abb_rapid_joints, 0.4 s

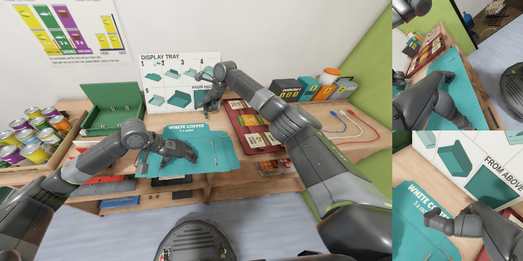R joints 82 18 -65 55 74 -90 25, 590 -112 60, -53 8 -85, 84 21 -50, 4, tips 85 30 75, 21 54 126, 6 44 74, -10 40 66, -21 39 60. L joints 52 36 -54 119 72 -76 -15, 366 44 13, 0 2 -100, -12 99 2, 96, tips 14 14 122, 23 -120 117, 1 -125 121, -14 -118 118, -31 -112 97. Torso joints 259. Base. Head -5 44. Camera 109 -7 496, 67 -6 -74, -9 -100 1
T_ROB_R: MoveAbsJ [82.1,17.9,-64.7,54.5,74.4,-90.4,25.3], vmax, fine, tool0;
T_ROB_R: g_MoveTo 4.4;
T_ROB_R: Set_thumb [85.0,29.7,75.4];
T_ROB_R: Set_index [20.8,54.5,125.6];
T_ROB_R: Set_middle [6.3,43.8,74.2];
T_ROB_R: Set_ring [-10.0,40.4,66.2];
T_ROB_R: Set_little [-21.4,39.4,59.8];
T_ROB_L: MoveAbsJ [51.6,36.1,-54.4,119.4,72.2,-76.2,-15.0], vmax, fine, tool0;
T_ROB_L: g_MoveTo 96.0;
T_ROB_L: Set_thumb [13.7,14.4,122.0];
T_ROB_L: Set_index [22.6,-120.1,117.5];
T_ROB_L: Set_middle [1.3,-124.7,121.2];
T_ROB_L: Set_ring [-13.6,-117.7,117.6];
T_ROB_L: Set_little [-31.3,-111.5,97.2];
Set_torso [258.5];
Set_base [0.0,0.0,0.0];
Set_head [-4.9,44.0];

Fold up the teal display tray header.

T_ROB_R: MoveAbsJ [82.0,15.6,-65.6,51.8,72.3,-88.1,26.0], vmax, fine, tool0;
T_ROB_R: g_MoveTo 4.8;
T_ROB_R: Set_thumb [84.7,29.9,75.8];
T_ROB_R: Set_index [20.8,54.4,125.6];
T_ROB_R: Set_middle [6.3,43.8,74.3];
T_ROB_R: Set_ring [-10.1,40.4,65.5];
T_ROB_R: Set_little [-20.9,39.2,58.9];
T_ROB_L: MoveAbsJ [51.3,36.7,-55.1,123.6,68.2,-75.8,-13.7], vmax, fine, tool0;
T_ROB_L: Set_thumb [14.1,14.1,121.9];
T_ROB_L: Set_index [22.5,-120.3,117.6];
T_ROB_L: Set_middle [5.0,-122.4,122.2];
T_ROB_L: Set_ring [-13.6,-117.9,117.5];
T_ROB_L: Set_little [-31.2,-111.3,97.1];
Set_base [0.1,-0.1,0.0];
